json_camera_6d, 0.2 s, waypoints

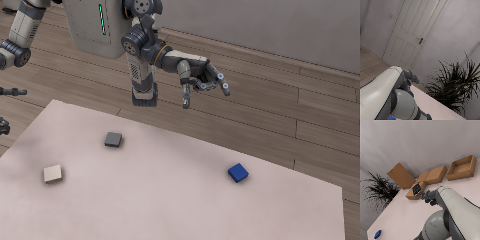R -439 -32 754, 95 22 21, -4 76 -65, 96, tips 15 -12 123, 21 106 124, 4 106 125, -13 107 122, -28 104 102. L 60 -53 651, 34 91 -25, -94 29 -20, 59, tips 15 5 125, 15 -96 125, 6 -44 74, -10 -40 66, -21 -39 60. Camera 782, 7 -65 -75
{"right": {"position": [-0.439, -0.032, 0.754], "rotation": [0.305, -0.610, -0.732, -0.036, 0.760, -0.649], "gripper": 0.096, "thumb": [0.015, -0.012, 0.123], "index": [0.021, 0.106, 0.124], "middle": [0.004, 0.106, 0.125], "ring": [-0.013, 0.107, 0.122], "little": [-0.028, 0.104, 0.102]}, "left": {"position": [0.060, -0.053, 0.651], "rotation": [0.104, -0.303, -0.947, -0.936, 0.293, -0.197], "gripper": 0.059, "thumb": [0.015, 0.005, 0.125], "index": [0.015, -0.096, 0.125], "middle": [0.006, -0.044, 0.074], "ring": [-0.010, -0.040, 0.066], "little": [-0.021, -0.039, 0.060]}}

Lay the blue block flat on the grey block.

{"right": {"position": [-0.439, -0.032, 0.754], "rotation": [0.305, -0.610, -0.732, -0.035, 0.761, -0.648], "gripper": 0.096, "thumb": [0.015, -0.012, 0.123], "index": [0.021, 0.106, 0.124], "middle": [0.004, 0.106, 0.125], "ring": [-0.013, 0.107, 0.122], "little": [-0.028, 0.104, 0.102]}, "left": {"position": [0.074, -0.032, 0.680], "rotation": [0.139, -0.286, -0.948, -0.927, 0.298, -0.226], "gripper": 0.049, "thumb": [0.015, -0.003, 0.126], "index": [0.015, -0.089, 0.126], "middle": [0.006, -0.044, 0.074], "ring": [-0.010, -0.040, 0.066], "little": [-0.021, -0.039, 0.058]}}
